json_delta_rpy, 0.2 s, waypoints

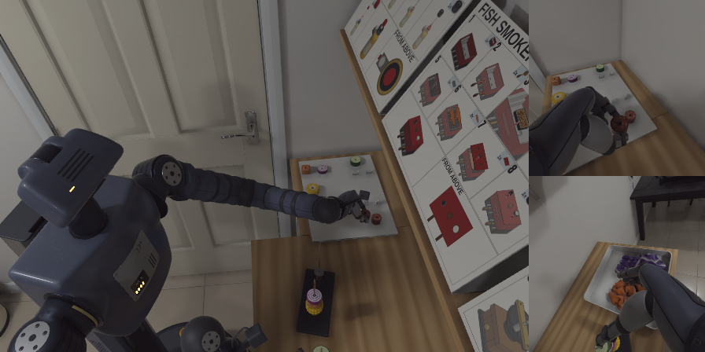R 540 -147 1177, 57 51 -64, 44 -85 -28, 96, tips 15 -12 123, 21 106 124, 4 106 125, -13 107 122, -28 104 102. L 589 442 969, 56 14 -82, 24 -97 0, 13, tips 15 -27 124, 15 -66 125, 7 -44 67, -10 -40 58, -21 -40 53. Base. Camera 594 -372 1967, -25 65 -72, 96 28 -8

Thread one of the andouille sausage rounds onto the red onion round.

{"right": {"position": {"x": 0.1, "y": -0.2, "z": 0.2}}, "left": {"position": {"x": -2.0, "y": -27.6, "z": 39.8}, "rotation": {"roll": 0.0, "pitch": 0.0, "yaw": -9.2}, "grip": 0.00, "thumb": {"thumb_x": 1.2, "thumb_y": -15.3, "thumb_z": -4.4}, "index": {"index_x": 2.3, "index_y": 15.5, "index_z": -4.5}, "middle": {"middle_x": 0.0, "middle_y": 0.0, "middle_z": -2.4}, "ring": {"ring_x": -0.1, "ring_y": -0.7, "ring_z": -1.2}, "little": {"little_x": 0.3, "little_y": -0.5, "little_z": -1.1}}}
